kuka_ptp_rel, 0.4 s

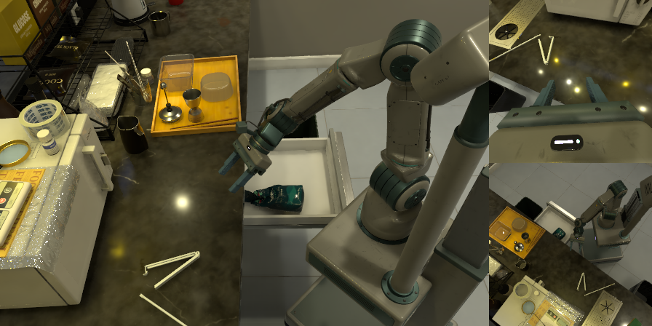R joints -74 4 -51 138 -92 -38 -122, 392 282 990, 23 72 -66, 95 -31 -1, 61. Torso joints 455. Camera -188 703 1830, 52 -43 -74, -69 -72 -6

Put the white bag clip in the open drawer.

PTP_REL {A1 -9.33, A2 6.91, A3 5.46, A4 -5.38, A5 14.44, A6 7.11, A7 1.00}
